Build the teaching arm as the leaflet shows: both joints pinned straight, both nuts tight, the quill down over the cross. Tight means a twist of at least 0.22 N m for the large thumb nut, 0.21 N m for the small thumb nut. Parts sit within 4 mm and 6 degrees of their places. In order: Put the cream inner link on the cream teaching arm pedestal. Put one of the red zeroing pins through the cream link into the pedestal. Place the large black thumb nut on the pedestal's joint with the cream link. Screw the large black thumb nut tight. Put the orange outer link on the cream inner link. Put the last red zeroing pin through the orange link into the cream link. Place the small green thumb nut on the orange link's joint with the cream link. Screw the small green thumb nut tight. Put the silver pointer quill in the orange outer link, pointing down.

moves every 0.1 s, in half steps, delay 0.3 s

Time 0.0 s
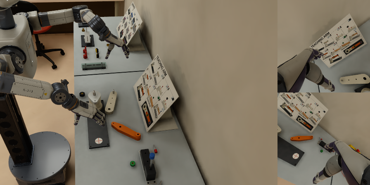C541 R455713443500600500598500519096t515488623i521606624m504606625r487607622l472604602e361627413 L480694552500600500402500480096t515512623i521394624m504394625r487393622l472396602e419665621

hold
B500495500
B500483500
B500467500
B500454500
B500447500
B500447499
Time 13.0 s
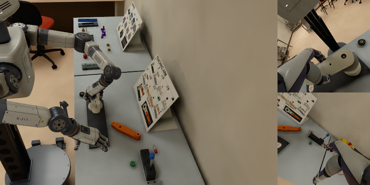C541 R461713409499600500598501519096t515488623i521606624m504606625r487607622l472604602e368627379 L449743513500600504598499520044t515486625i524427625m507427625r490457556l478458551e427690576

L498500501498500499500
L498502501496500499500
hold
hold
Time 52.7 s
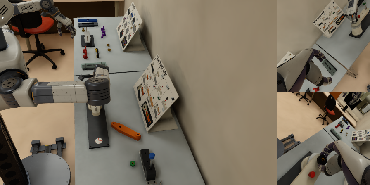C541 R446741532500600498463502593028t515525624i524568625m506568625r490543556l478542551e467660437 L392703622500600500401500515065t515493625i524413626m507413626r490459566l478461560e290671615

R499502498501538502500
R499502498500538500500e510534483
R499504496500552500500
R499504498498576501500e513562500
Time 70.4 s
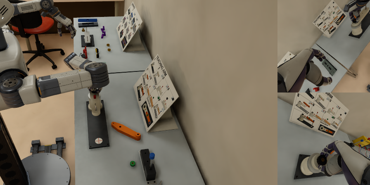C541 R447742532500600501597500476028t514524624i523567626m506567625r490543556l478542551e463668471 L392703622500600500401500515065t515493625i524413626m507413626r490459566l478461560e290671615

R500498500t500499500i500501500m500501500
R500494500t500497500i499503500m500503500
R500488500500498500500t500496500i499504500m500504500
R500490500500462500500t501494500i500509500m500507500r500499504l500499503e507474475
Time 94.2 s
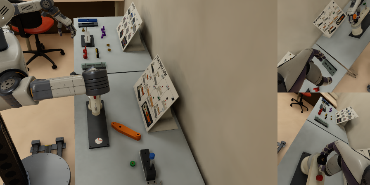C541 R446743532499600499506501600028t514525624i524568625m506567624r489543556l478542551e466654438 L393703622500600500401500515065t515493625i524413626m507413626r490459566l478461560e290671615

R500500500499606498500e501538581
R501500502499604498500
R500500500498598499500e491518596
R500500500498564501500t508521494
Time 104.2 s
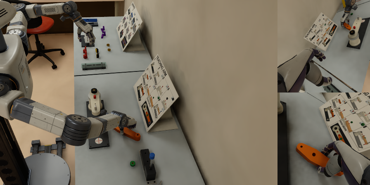C541 R495775485499600500552501585038t515518625i524571626m506571626r490540566l478539559e450682403 L426703604500600500409500540065t515493625i524413626m507413626r490459566l478461560e325671624

R500480500r500500497l501501497
R500468500
R500458500r500501497l500500498
R500450500l500500498
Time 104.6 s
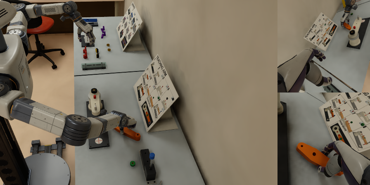C541 R495774485499600500552501585036t515520624i524572625m506571625r490540563l479539556e450682403 L427703604500600500409500540065t515493625i524413626m507413626r490459566l478461560e325671624

R500458500e500474494
R500480500r500501498l500501498 Le500500500
hold
hold
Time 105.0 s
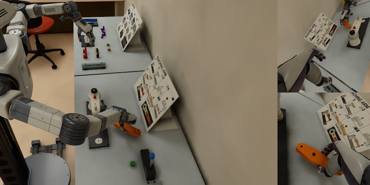C541 R496766485499600500552501585036t515520624i524571626m506571625r490541559l479540553e450677400 L426703604500600500409500540065t515493625i524413626m507413626r490459566l478461560e325671624

Rr500501498l500501499
hold
R500492500500502500500
R494460502500514500500
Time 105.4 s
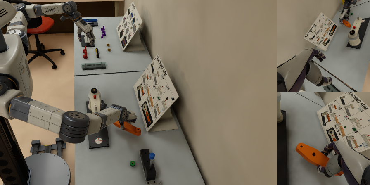C541 R495764485499600500552501585036t515520624i524571626m506571625r490541557l478541552e450675401 L426703604500600500409500540065t515493625i524413626m507413626r490459566l478461560e325671624

R486428502500530500500
R471414500500536500500
R456418498502538499500
R442428500502538499500
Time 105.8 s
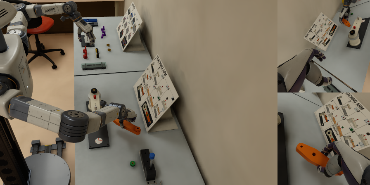C541 R495760485499600500556501583036t515520624i524571626m506571625r490542556l478541551e449673400 L427703604500600500409500540065t515493625i524413626m507413626r490459566l478461560e325671624

R432438503500538500500
R426444503498538501500
R424448503498538501500
R424450503500538500500
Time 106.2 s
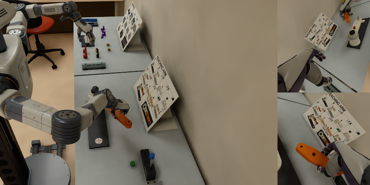C541 R485741485500600501579499562036t515520624i524571626m506571625r490542556l478541551e446666393 L426703604500600500409500540065t515493625i524413626m507413626r490459566l478461560e325671624

R423452501501538502500e508472527
R421458500499538502500e513468538
R423472501499534502500e517480543
R449504502499522502500t502513498r499501500e516502535
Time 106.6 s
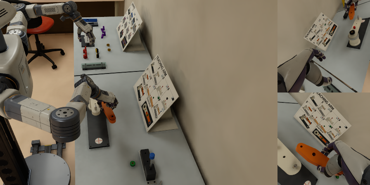C541 R469730485501600501593498537036t515520624i524571626m506571625r490542556l478541551e446663393 L426703604500600500409500540065t515493625i524413626m507413626r490459566l478461560e325671624

R480530502e511514524
R496528501
R500510500
hold
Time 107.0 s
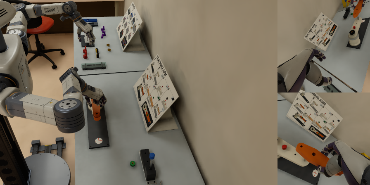C541 R456727485501600501599498517036t516520624i524571626m506570625r490543556l478541551e448659399 L426703604500600500409500540065t515493625i524413626m507413626r490459566l478461560e325671624

hold
hold
R500500500
R501504502500498500500t501517497i498491498m499492498
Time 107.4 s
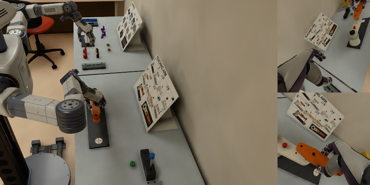C541 R456729485500600501598499517036t516520624i524571626m506570625r489543556l478541551e449660401 L426703604500600500409500540065t515493625i524413626m507413626r490459566l478461560e325671624

R499514504498496499500t501518496
R497522505
R499528502i499490497m500492497
R498530501
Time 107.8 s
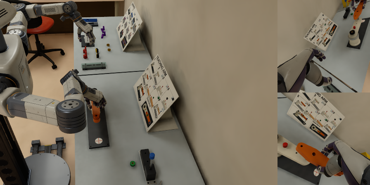C541 R456730485500600501598499518036t516520624i524571626m506570625r489543556l478541551e449661401 L426703604500600500409500540065t515493625i524413626m507413626r490459566l478461560e325671624

R500526500
R500516500
hold
hold
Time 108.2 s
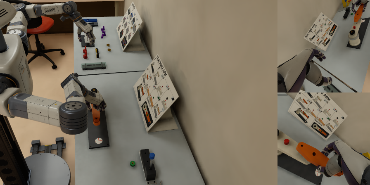C541 R456736486501600500598499519036t516520624i523571625m506570625r489543556l478541551e450664403 L426703604500600500409500540065t515493625i524413626m507413626r490459566l478461560e325671624

hold
hold
R500506500498498501500
R500514500496496501500
R501518502496498501500
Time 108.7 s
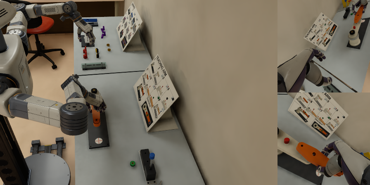C541 R456738486501600500598499519036t516520624i523571625m506570625r489543556l478541551e450666403 L426703604500600500409500540065t515493625i524413626m507413626r490459566l478461560e325671624

R501518502
Re502500506
R498502501
R498500501
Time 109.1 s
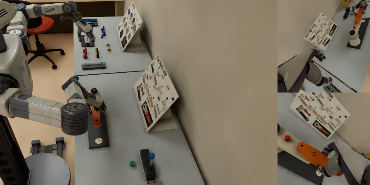C541 R456741486500600498598500521036t516520624i523571625m506570625r489543556l478541551e451667404 L426703604500600500409500540065t515493625i524413626m507413626r490459566l478461560e325671624

hold
Rt500514498i500493499m500494498
Rt500505500i500498500m500498500
R500500500t500499500i500501500m500501500
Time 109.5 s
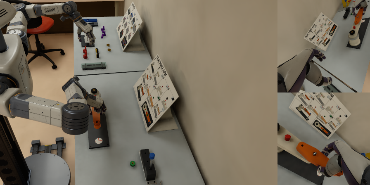C541 R456742486501600498598500520036t516520624i523571625m506570625r489543556l478541551e451667405 L426703604500600500409500540065t515493625i524413626m507413626r490459566l478461560e325671624

Rt500497500i500503500m500503500
Rt500495500i500505500m500505500
Rt500490500i500510500m500512500r500498503l500500503
Rt500494500i500508500m500509500r500498506l500499503
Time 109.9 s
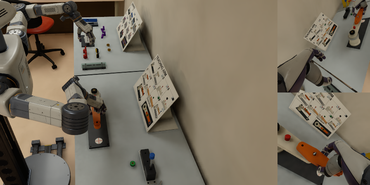C541 R456742486500600498598500520038t516519625i524572625m506571626r489543556l478541551e451667405 L426703604500600500409500540065t515493625i524413626m507413626r490459566l478461560e325671624

Rr501498506l501498506
Rt500501500r500500502l501499503
Rr500500502l500500503
Rr500500502l500500502
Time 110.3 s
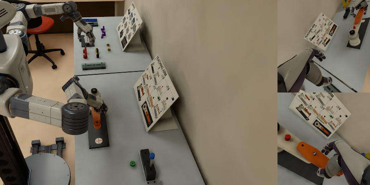C541 R456742486500600498598500521056t516510625i524581625m506582626r490541559l478541553e451667405 L426703604500600500409500540065t515493625i524413626m507413626r490459566l478461560e325671624

Rr500499503
R500496500r500500502
R500480500r500500502l501500501
R500462500
R500444500
